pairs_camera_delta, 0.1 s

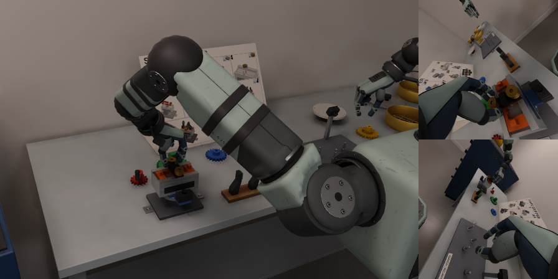R 434 -75 1173, -5 86 51, -100 -3 -6, 10, tips 12 23 104, 12 56 105, 5 37 62, -8 34 55. L -93 50 1052, -5 86 51, -72 32 -62, 27, tips 15 -19 105, 21 -58 105, 4 -58 105, -9 -35 49. Base. Camera 1520, 6 -86 -51

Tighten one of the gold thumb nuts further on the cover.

R: position x=+0 y=+0 z=-1 thumb thumb_x=+0 thumb_y=+0 thumb_z=+0 index index_x=+0 index_y=+0 index_z=+0 middle middle_x=+0 middle_y=+0 middle_z=+0 ring ring_x=+0 ring_y=+0 ring_z=+0 | L: position x=+0 y=-1 z=-1 rotation rx=+1.3 ry=-16.7 rz=-10.1 grip=+2 thumb thumb_x=-3 thumb_y=+0 thumb_z=+0 index index_x=+0 index_y=-2 index_z=+0 middle middle_x=+0 middle_y=-2 middle_z=+0 ring ring_x=+0 ring_y=+0 ring_z=+5 | base forward=+0 left=+0 turn_left=+0.0
